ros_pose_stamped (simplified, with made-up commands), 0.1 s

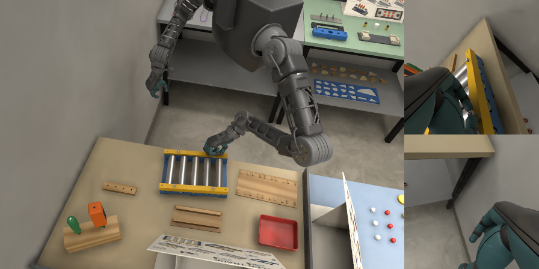R 270 -231 84, -43 0 -90, 90 -1 -43, 23, tips 15 20 124, 15 73 126, 6 43 74, -10 40 66. L 229 206 62, 20 21 -96, -91 40 -11, 1, tips 17 -34 106, 19 -56 108, 6 -43 71, -10 -41 63. Base. Camera 738 851 1211, -36 -52 -78, -86 50 6
right_pose: {position: {x: 0.2699, y: -0.2314, z: 0.0837}, orientation: {x: -0.692, y: -0.688, z: 0.154, w: 0.155}}
right_gripper: {position: 0.0230}
right_thumb: {thumb_x: 0.0148, thumb_y: 0.0203, thumb_z: 0.1243}
right_index: {index_x: 0.0154, index_y: 0.0732, index_z: 0.1256}
right_middle: {middle_x: 0.0062, middle_y: 0.0434, middle_z: 0.0745}
right_ring: {ring_x: -0.0098, ring_y: 0.0404, ring_z: 0.0657}
left_pose: {position: {x: 0.2290, y: 0.2056, z: 0.0622}, orientation: {x: -0.548, y: 0.823, z: 0.032, w: 0.146}}
left_gripper: {position: 0.0010}
left_thumb: {thumb_x: 0.0174, thumb_y: -0.0339, thumb_z: 0.1060}
left_index: {index_x: 0.0185, index_y: -0.0564, index_z: 0.1077}
left_middle: {middle_x: 0.0062, middle_y: -0.0434, middle_z: 0.0713}
left_ring: {ring_x: -0.0098, ring_y: -0.0411, ring_z: 0.0629}
base: {forward: 0.0000, left: 0.0000, turn_left: 0.000}

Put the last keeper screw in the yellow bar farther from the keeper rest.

right_gripper: {position: 0.0233}
right_thumb: {thumb_x: 0.0149, thumb_y: 0.0203, thumb_z: 0.1243}
right_index: {index_x: 0.0153, index_y: 0.0729, index_z: 0.1256}
right_middle: {middle_x: 0.0061, middle_y: 0.0435, middle_z: 0.0746}
right_ring: {ring_x: -0.0098, ring_y: 0.0404, ring_z: 0.0656}
left_pose: {position: {x: 0.2290, y: 0.2058, z: 0.0623}, orientation: {x: -0.549, y: 0.823, z: 0.032, w: 0.146}}
left_gripper: {position: 0.0005}
left_thumb: {thumb_x: 0.0174, thumb_y: -0.0338, thumb_z: 0.1056}
left_index: {index_x: 0.0188, index_y: -0.0556, index_z: 0.1075}
left_middle: {middle_x: 0.0061, middle_y: -0.0434, middle_z: 0.0721}
base: {forward: 0.0001, left: 0.0001, turn_left: 0.000}
